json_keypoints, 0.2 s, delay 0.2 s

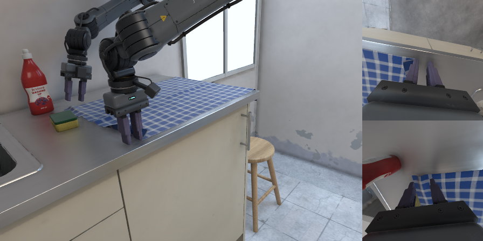R 489 0 950, 21 21 -96, -69 -67 -29, 38. L 224 322 928, 0 -1 -100, 71 70 -1, 23. Base. Camera 87 907 1203, 2 -93 -38, -100 1 -7
{"right": {"points": [464.0, -24.9, 1064.8, 508.8, 19.3, 958.6, 469.0, -19.2, 941.5]}, "left": {"points": [224.1, 323.5, 1048.0, 239.5, 337.8, 927.9, 208.7, 307.2, 928.2]}, "base": [0.0, 0.0, 0.000]}

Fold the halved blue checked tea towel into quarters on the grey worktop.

{"right": {"points": [463.7, -23.8, 1090.8, 510.2, 21.7, 984.4, 463.3, -23.7, 966.1]}, "left": {"points": [239.2, 338.0, 1070.5, 261.9, 359.8, 950.3, 216.1, 314.4, 950.7]}}
